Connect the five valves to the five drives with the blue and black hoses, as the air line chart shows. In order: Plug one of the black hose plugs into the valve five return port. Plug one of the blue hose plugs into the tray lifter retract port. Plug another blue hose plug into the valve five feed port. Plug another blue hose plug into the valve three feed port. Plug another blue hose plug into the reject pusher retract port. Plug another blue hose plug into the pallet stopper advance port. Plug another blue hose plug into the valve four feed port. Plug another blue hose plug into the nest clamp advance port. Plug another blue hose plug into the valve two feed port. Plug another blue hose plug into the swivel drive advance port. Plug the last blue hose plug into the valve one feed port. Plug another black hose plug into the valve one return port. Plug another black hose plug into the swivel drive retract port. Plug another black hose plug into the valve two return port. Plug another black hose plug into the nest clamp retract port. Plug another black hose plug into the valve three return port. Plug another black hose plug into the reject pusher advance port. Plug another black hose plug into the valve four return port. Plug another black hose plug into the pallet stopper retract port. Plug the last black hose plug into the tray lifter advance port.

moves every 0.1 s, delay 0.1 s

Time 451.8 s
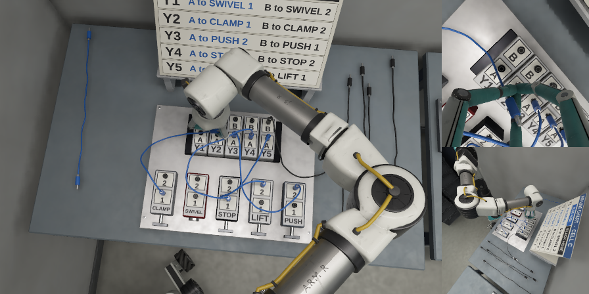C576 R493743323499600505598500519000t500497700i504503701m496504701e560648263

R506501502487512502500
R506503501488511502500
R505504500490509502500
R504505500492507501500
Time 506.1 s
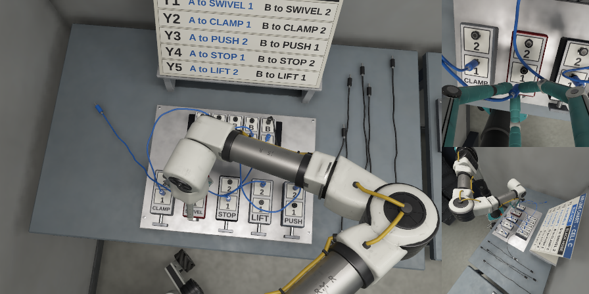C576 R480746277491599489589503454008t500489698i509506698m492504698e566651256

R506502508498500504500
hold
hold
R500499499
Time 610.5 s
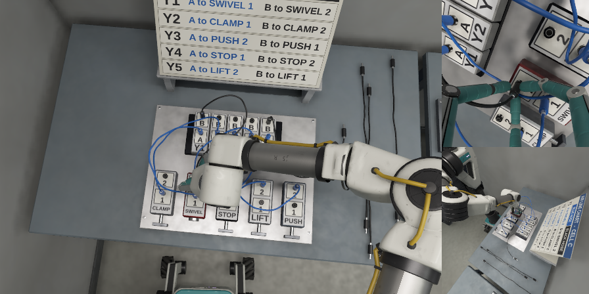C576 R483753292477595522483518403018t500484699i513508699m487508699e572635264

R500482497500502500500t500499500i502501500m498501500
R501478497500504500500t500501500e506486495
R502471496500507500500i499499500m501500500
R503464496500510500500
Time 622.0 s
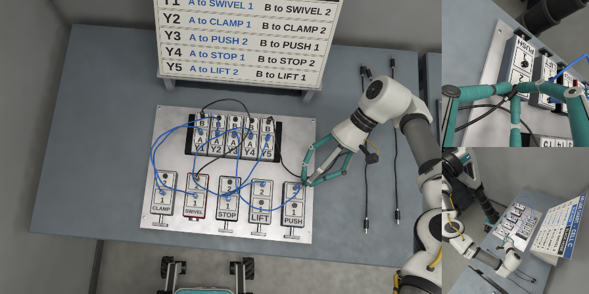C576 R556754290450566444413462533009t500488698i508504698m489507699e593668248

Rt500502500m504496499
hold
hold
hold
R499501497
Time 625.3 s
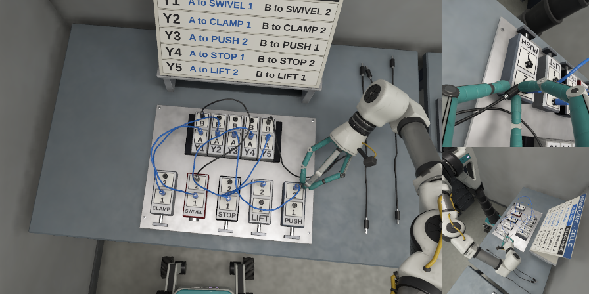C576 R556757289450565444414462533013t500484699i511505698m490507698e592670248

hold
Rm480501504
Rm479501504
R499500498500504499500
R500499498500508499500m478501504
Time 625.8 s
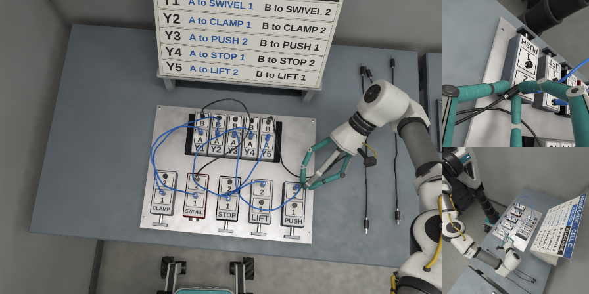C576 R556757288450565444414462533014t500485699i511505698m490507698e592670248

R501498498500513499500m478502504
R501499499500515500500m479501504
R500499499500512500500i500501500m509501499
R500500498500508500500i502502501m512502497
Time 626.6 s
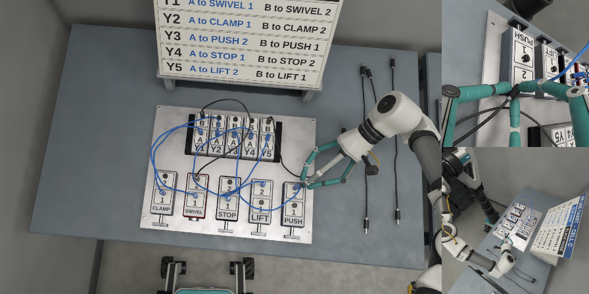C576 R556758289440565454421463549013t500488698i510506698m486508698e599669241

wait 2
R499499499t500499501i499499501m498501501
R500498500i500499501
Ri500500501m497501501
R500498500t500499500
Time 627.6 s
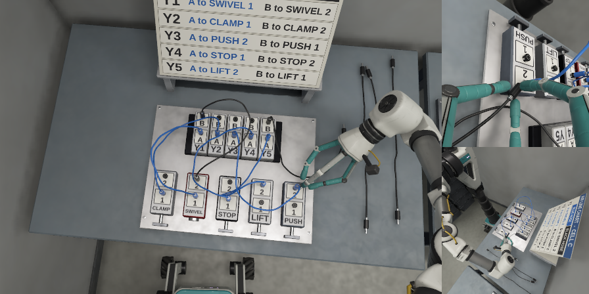C576 R556757289440566454421463549020t500484699i513507699m483509699e599669242

R500501499
R500502499
hold
hold
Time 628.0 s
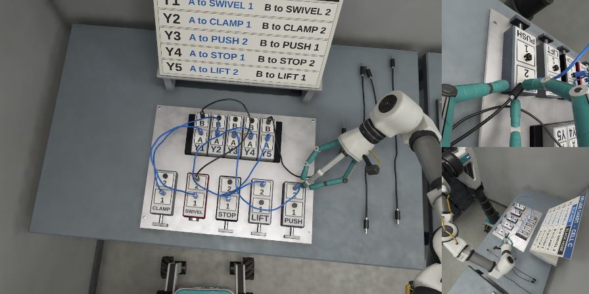C576 R557758289440566454421462549023t500483699i516509700m484509699e599669242

hold
R498499499t500502500m502499500
R497499499t500504500m504498500
R497498499
Rt500504500m504498500
R499496499t500504500m504498500
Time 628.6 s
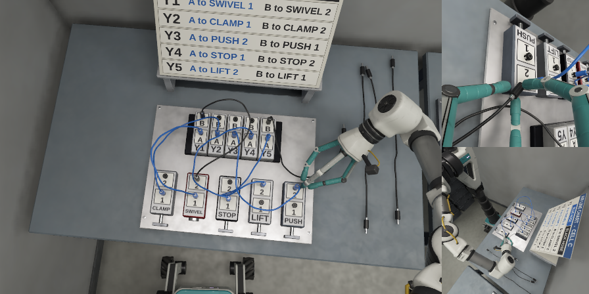C576 R556758290440565454421463549018t500486699i516509699m487508699e598670242

R499496499m504498500
R499496499t500500501m504497500
R499497498t500503499i494497498m504497498
Rt500507497i490494496m508495496
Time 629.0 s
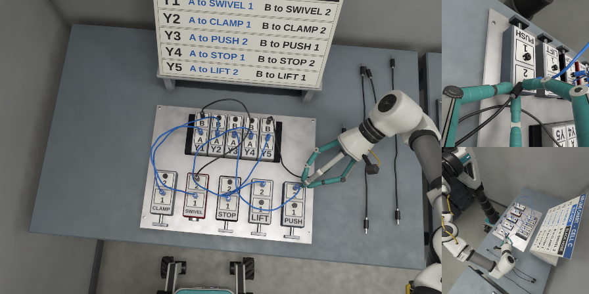C576 R556758290440566454421463549014t500489700i516509699m491506700e599669242

Rt500508497i490495497m508495496
Rt500508497i491495497m509494496
Rt500509497i489493496m511493495
R500494500
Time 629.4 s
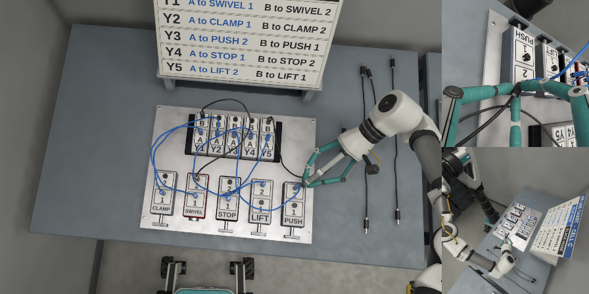C576 R556757290440566454421462549008t500491698i513508698m493504698e599669242

R502487501501500500500
R502476502502500498500
R500464502504499496500
R496454501507498494500e517465490
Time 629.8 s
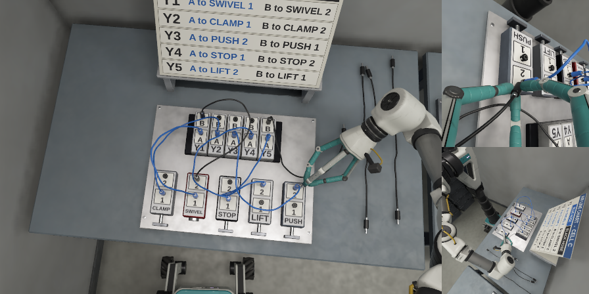C576 R557754290441566454421463548007t500491698i512507698m493504698e600667241

R491451499509497492500
R485453496510496491500
R477458493510496491500
R469463491510496491500
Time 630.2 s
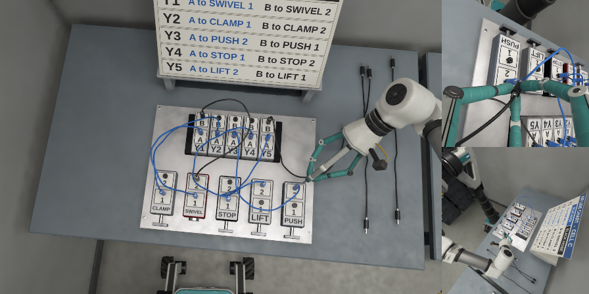C576 R555740291448575459417465543007t500491698i512507698m494504698e607654236

R461469490511496491500
R456473489511496491500
R455476489510497491500
R455478489510497491500
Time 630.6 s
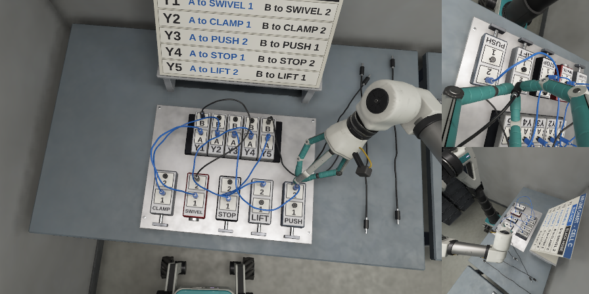C576 R545730289458585467411470534007t500491698i512507698m494504698e610646233

R454480489510497490500e493479508
R453483490511496490500
R452486489510496491500
R451490491510496491500
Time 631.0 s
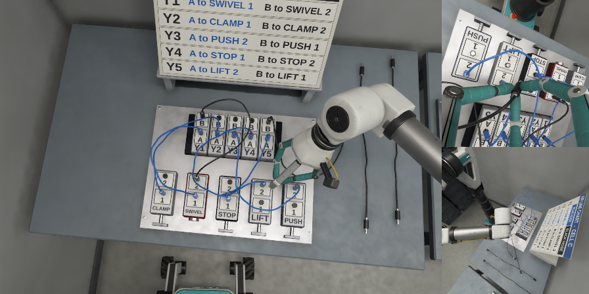C576 R530724286470593477407477528007t500491698i512507698m494504698e608639235

R452493493510496491500
R457494502511496490500
R464493514512496490500
R472493526513496489500
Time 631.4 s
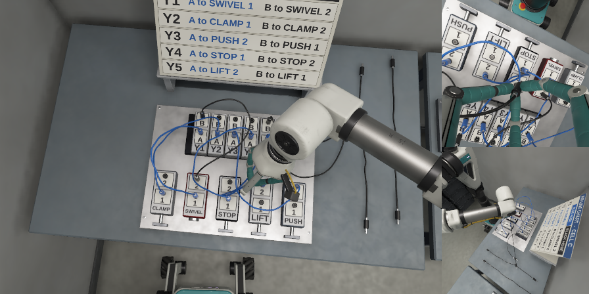C576 R515722285482597488403484520007t500491698i512507698m494503698e599632244

R477493534513496489500i488493496m509494496
R481494539513496489500e463481524
R483495541513496489500
R485497542512497490500
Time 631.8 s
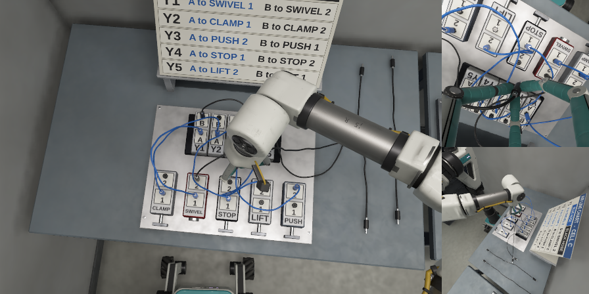C576 R508720296495600501401494514007t500491698i512507698m493503698e587626253

R487499543511497490500
R488501544510497491500
R489503545510497492500
R490505544509497493500
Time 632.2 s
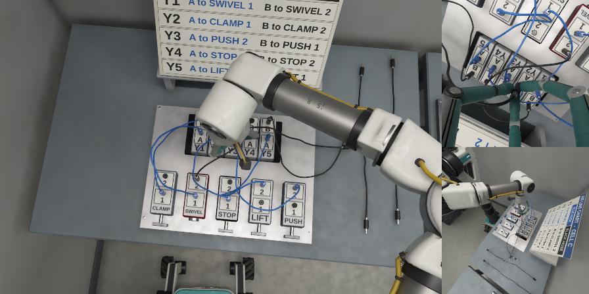C576 R504719312506599514401504510007t500491698i512507698m493503698e574622260

R490506543509497493500t499510496i487491494m512494495
R491512539508497494500t499509497i488491495m511495496
R491521533507498494500t499508497i489492495m510496496
R492530525505499495500t500511496i485491494m513493494
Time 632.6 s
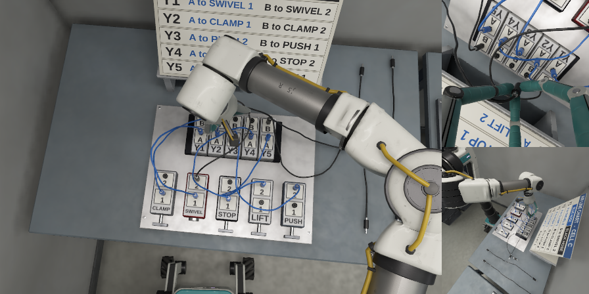C576 R501722328513596524401511507007t500492698i512507698m494503698e563624265

R493537518504499497500t500510497i486492495m512493495e478520510
R494540511503499498500t500509497i488493496m511494496
R496538505
R496532501i487492495
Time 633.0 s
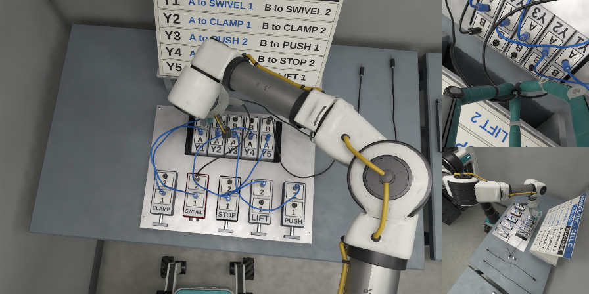C576 R499734336517594528401516507007t500492698i512507699m494503698e555630269

R497525499
R498517498
R499508498501500500500
hold
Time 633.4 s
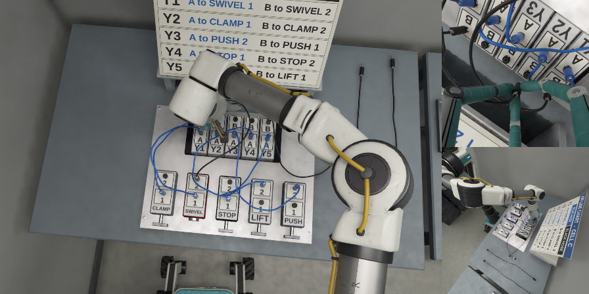C576 R498744336517594529402516507007t500492698i512508699m494503698e552636270

hold
hold
hold
hold
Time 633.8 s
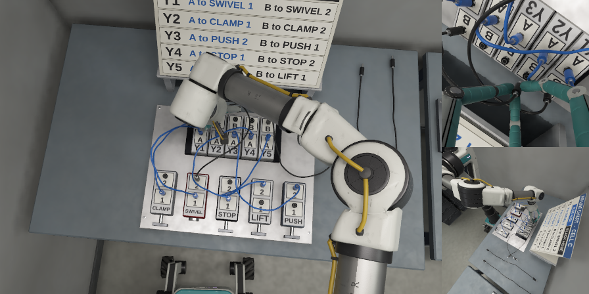C576 R498745336517594530402516507007t500492698i512508699m494503698e552636270

R498500499496500501500
R498502499492500502500
R498504498489500502500
R498505498489500502500
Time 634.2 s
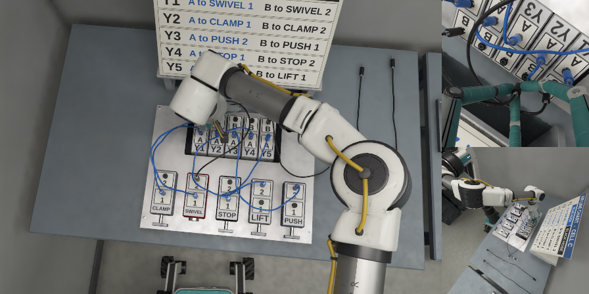C576 R498745336516595526401515506007t500492698i512508699m494503698e552637270

hold
R497501498
R498499498
hold
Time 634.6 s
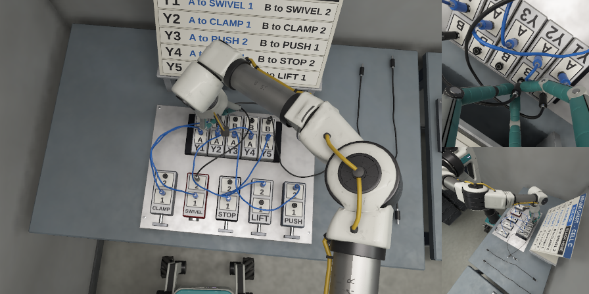C576 R498747335515598517401514505007t500492698i512508699m494503698e551641271

R499499499500500500500
hold
hold
hold
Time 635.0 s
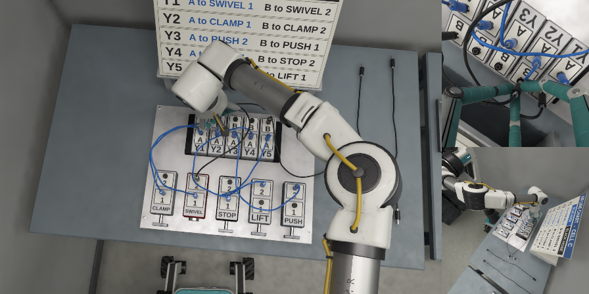C576 R498747335515598516401514505007t500492698i512508699m494503698e551641271

hold
R499501499
R499502500
R499503501
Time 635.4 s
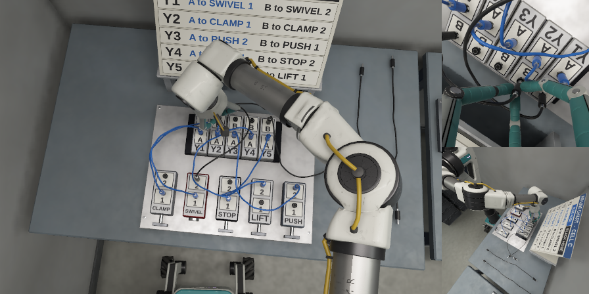C576 R498747335515598516401514505007t500492698i512508699m494503698e551641271

R499503501
R499503500
R499502500
R499501500
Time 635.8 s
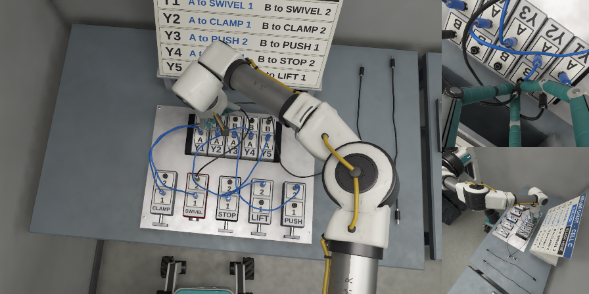C576 R498748336515598516401514505007t500492698i512508699m494503698e550642271

hold
R499500499
R499500499
R499500498
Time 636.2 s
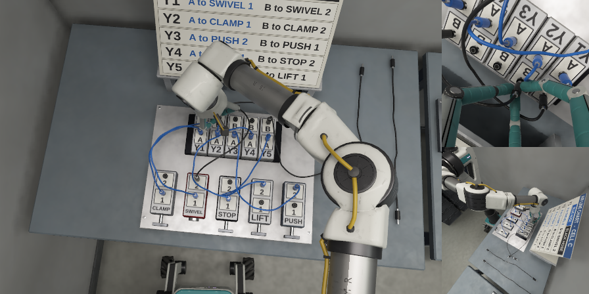C576 R498749336515598516401514505007t500492698i512507699m494503698e550643271

R498500498
hold
R499501499
hold
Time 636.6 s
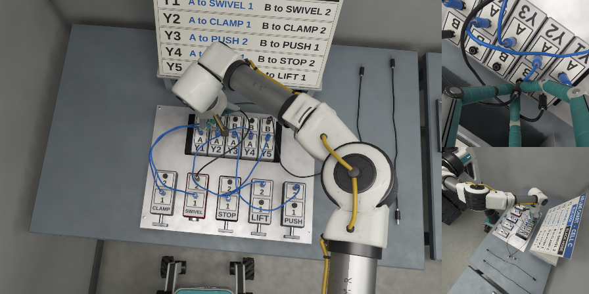C576 R497749336515598516401514505006t500492698i512507699m494503698e550643271

Rt500510497i486491495m513493495
Rt500512496i484490494m515492494
Rt500514495i482489493m517491493
Rt500515494i481489492m518491492
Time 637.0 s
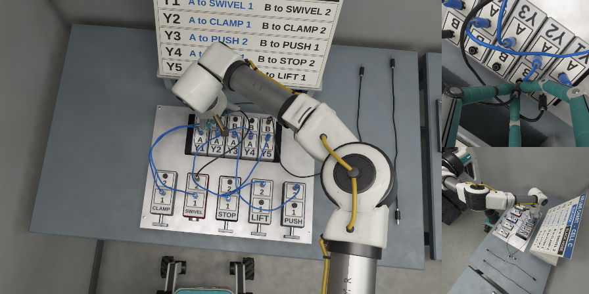C576 R497749336515598516401514505006t500492698i512507699m494503698e550643271

hold
hold
R499502499t500517494i477486490m521488490
R499505499t500518493i476485489m522488489
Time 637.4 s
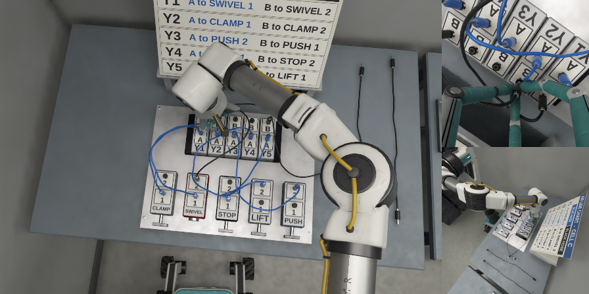C576 R497749336515598516401514505006t500493698i512508699m494503698e550643271

R499507499
R500507499
hold
R500505499
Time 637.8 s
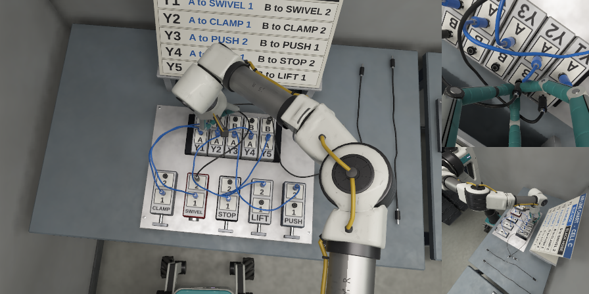C576 R497750336515598517401514505005t500493698i511507698m494502698e550644271

hold
hold
hold
R500506499t500521491i473483487m526486487
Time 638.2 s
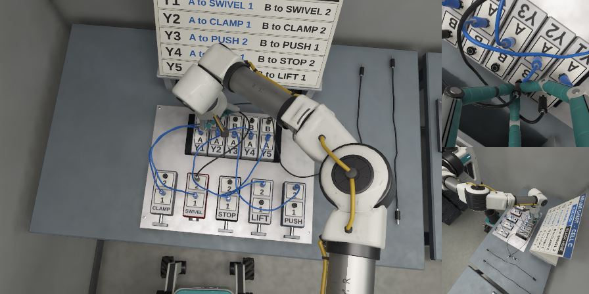C576 R497751336514598517401514505005t500493698i511507698m494502698e550644271

R500508499t500522491i472483486m527486486
R500510499
R500511499
R500511499
hold
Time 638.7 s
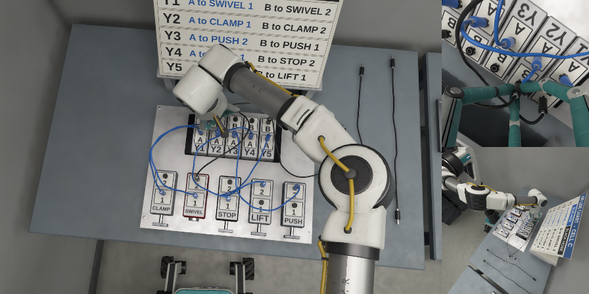C576 R498752336514598517401514505005t500493698i511507698m494502697e549645271

hold
hold
R500504499
R499501498t500520492i474484488m525487488
R499498499
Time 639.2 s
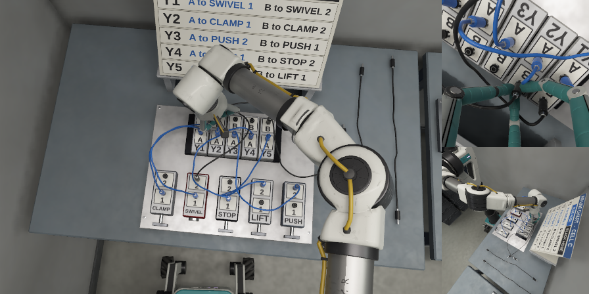C576 R498752336514598517401514505005t500493698i511507698m494502697e549645271

R499496499t500519492i475485488m524488488
R499496499
Rt500515494i480487491m520490491
Rt500512496i484489494m516492494
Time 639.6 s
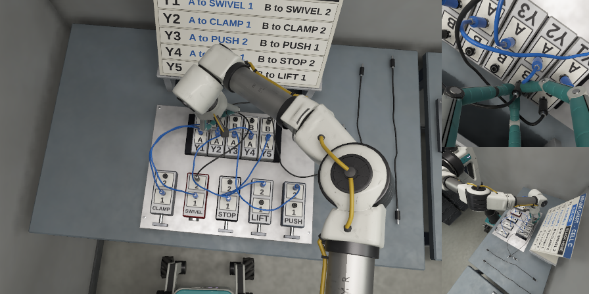C576 R498752336515598516401514504005t500493698i511508698m494502698e550645271

Rt500514495i481488492m518491492
Rt500516493i478486490m521489490
R499497499t500519492i475485488m523488488
Rt500516494i478486490m520489490
R499498499t500507497i487491495m510495495
R499499499t500494500i499498499m496503500
Rt500489502i504501501m490506502
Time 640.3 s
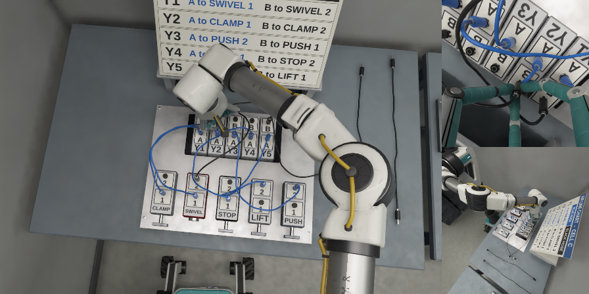C576 R498752336514598516401514505006t500492698i512508699m494503698e550644271

R499495499t500489502i504502501m489507502
R499489498t500494501i504502501m491506502
R499483498t500499500i502501500m494504500
R499479498t500501500
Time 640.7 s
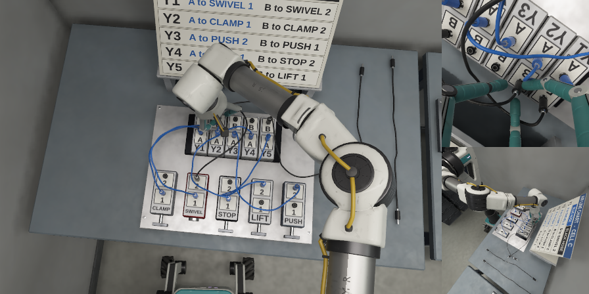C576 R497750336514598517401514505025t500480700i516509700m484509700e550644271

R499472497500499500500m498501500
R499464495500497500500
R501456494499495500500i500499500m502498500
R503453492499492500500m503498500
